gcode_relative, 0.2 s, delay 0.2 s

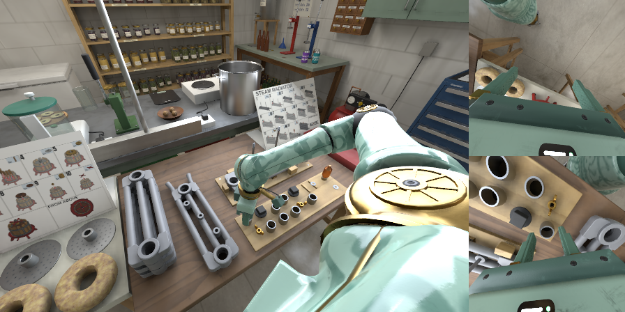R 333 -330 45, 0 1 -100, -43 90 1, 46. L 298 399 289, -1 -1 -100, -1 100 -1, 110. Base. Head -46 40. Camera 136 -61 580, 53 -55 -65, -72 -69 0

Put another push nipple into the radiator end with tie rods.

T1 G91 G1 X0.4 Y0.1 Z-5.8 A0.0 B0.0 C0.0 S46.1
